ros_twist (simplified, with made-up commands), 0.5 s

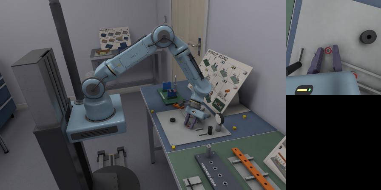R 490 -158 18, -50 -28 -82, -48 87 0, 27. Base. Camera 165 -891 611, 13 88 -46, 98 -19 -8

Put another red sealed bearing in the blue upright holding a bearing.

twist: {linear: {x: -0.001, y: -0.002, z: -0.005}, angular: {x: 0.00, y: 0.00, z: 0.00}}
gripper: {position: 0.010}
cmd_vel: {linear: {x: 0.000, y: 0.000}, angular: {z: 0.000}}
